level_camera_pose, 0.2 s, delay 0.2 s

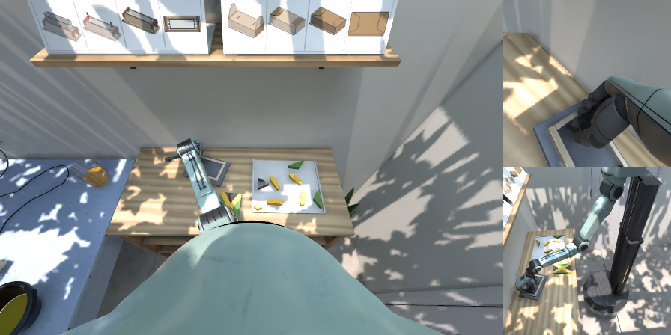R -291 837 613, 0 100 0, -19 0 98, 32, tips 19 17 149, 32 66 152, 8 70 151, -13 50 69. Base. Head 0 56. Camera 890, 0 83 56, 100 0 0
R427709403500600500481500598032t500500500i500500500m500500500r500500500 B500500500 E500500

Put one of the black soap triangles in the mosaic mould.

R428710403500600500481500598017t502513499i498492497m500496498r500500501 E501500
